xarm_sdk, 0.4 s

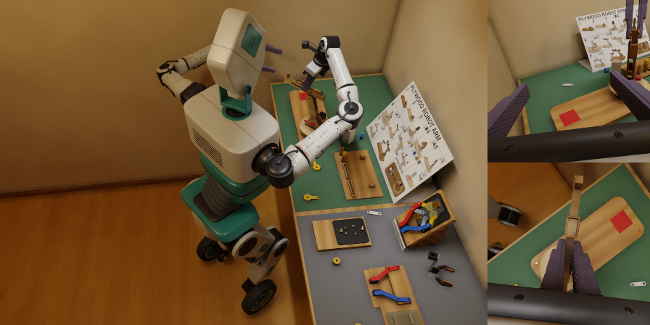R 493 77 246, -7 33 -94, 98 18 -1, 11. L 539 313 227, 55 -82 -18, -83 -56 0, 128. Base. Camera -521 -830 1407, 37 51 -77, 77 -64 -5
right.set_servo_cartesian([492.8, 77.4, 246.1, -179.2, -19.6, 100.0])
right.set_gripper_position(73)
left.set_servo_cartesian([538.5, 313.1, 226.7, -179.3, -79.8, -56.7])
left.set_gripper_position(850)
base.move(0.0, 0.0, 0.0)

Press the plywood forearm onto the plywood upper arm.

right.set_servo_cartesian([492.8, 77.6, 241.0, -179.1, -19.6, 99.9])
right.set_gripper_position(2)
left.set_servo_cartesian([538.6, 313.1, 226.8, -179.3, -79.8, -56.7])
base.move(-0.1, 0.0, 0.0)
